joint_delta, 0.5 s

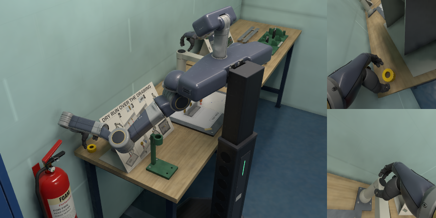R joints 48 53 -24 102 38 -90 0, 557 -358 307, 34 0 -94, 94 0 34, 41, tips 15 19 124, 23 74 125, 6 75 125, -10 40 66, -22 39 59. L joints 70 63 -69 53 93 -91 -92, 463 450 54, 0 0 -100, -34 94 0, 64, tips 15 -8 124, 24 -86 125, 7 -87 125, -10 -40 66, -21 -39 59. Torso joints 636. Base. Camera -771 1103 1161, 60 -57 -56, -69 -72 0

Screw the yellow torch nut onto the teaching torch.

R500500500500500500500499t500499500i500500500m500501500r500500500l501500500 L496476496483485518477499t500500500i500500500m500500499r500500500l501500500 B500500500
